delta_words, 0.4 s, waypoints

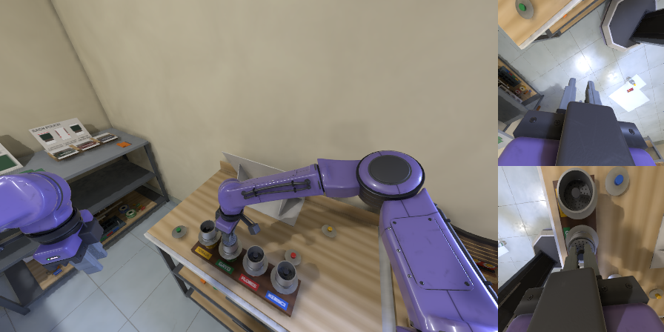R -71 541 347, -13 99 6, 43 1 90, 14. L -354 410 195, 0 100 0, 32 0 -95, 21. Base. Camera 712, 0 58 81, 100 0 0

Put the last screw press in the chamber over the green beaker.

R down 14 close 14 L right 0 B500500500
